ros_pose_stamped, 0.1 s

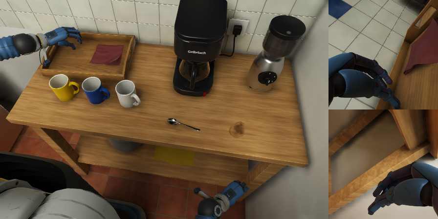R 320 -634 616, 21 -37 -91, 70 -59 40, 15, tips 15 27 144, 23 56 142, 6 56 142, -11 57 138. L 819 206 909, 55 -20 -81, -54 65 -53, 29, tips 15 -19 144, 23 -64 142, 6 -64 142, -11 -64 138. Camera 29 -385 1667, 53 11 -84, 17 -99 -2
right_pose: {position: {x: 0.3195, y: -0.6338, z: 0.6159}, orientation: {x: 0.892, y: 0.397, z: 0.019, w: 0.216}}
right_gripper: {position: 0.0147}
right_thumb: {thumb_x: 0.0151, thumb_y: 0.0266, thumb_z: 0.1443}
right_index: {index_x: 0.0228, index_y: 0.0565, index_z: 0.1424}
right_middle: {middle_x: 0.0060, middle_y: 0.0562, middle_z: 0.1424}
right_ring: {ring_x: -0.0106, ring_y: 0.0570, ring_z: 0.1376}
left_pose: {position: {x: 0.8187, y: 0.2065, z: 0.9088}, orientation: {x: -0.362, y: 0.880, z: -0.207, w: 0.226}}
left_gripper: {position: 0.0294}
left_thumb: {thumb_x: 0.0149, thumb_y: -0.0194, thumb_z: 0.1444}
left_index: {index_x: 0.0235, index_y: -0.0637, index_z: 0.1420}
left_middle: {middle_x: 0.0059, middle_y: -0.0638, middle_z: 0.1418}
left_ring: {ring_x: -0.0108, ring_y: -0.0643, ring_z: 0.1376}

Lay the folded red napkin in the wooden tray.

right_pose: {position: {x: 0.3195, y: -0.6339, z: 0.6158}, orientation: {x: 0.892, y: 0.396, z: 0.019, w: 0.216}}
right_gripper: {position: 0.0148}
right_thumb: {thumb_x: 0.0152, thumb_y: 0.0265, thumb_z: 0.1443}
right_index: {index_x: 0.0228, index_y: 0.0566, index_z: 0.1424}
right_middle: {middle_x: 0.0060, middle_y: 0.0564, middle_z: 0.1425}
left_pose: {position: {x: 0.8231, y: 0.1897, z: 0.9146}, orientation: {x: -0.410, y: 0.872, z: -0.177, w: 0.200}}
left_gripper: {position: 0.0401}
left_thumb: {thumb_x: 0.0150, thumb_y: -0.0136, thumb_z: 0.1444}
left_index: {index_x: 0.0235, index_y: -0.0689, index_z: 0.1420}
left_middle: {middle_x: 0.0058, middle_y: -0.0686, middle_z: 0.1418}
left_ring: {ring_x: -0.0108, ring_y: -0.0695, ring_z: 0.1375}
